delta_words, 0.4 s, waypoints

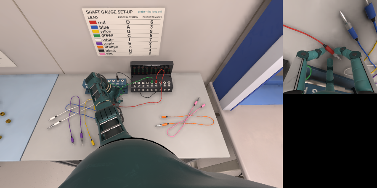R -180 752 439, -3 100 0, -100 -3 1, 30, tips 0 -23 152, 20 12 153, -20 11 153. Base. Camera 1635, 0 83 56, 100 0 0

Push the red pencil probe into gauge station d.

R left 24 up 13 near 2 tipaway 2 cw 10 tipleft 14 open 1t500500500i500500500m500500500 B500500500
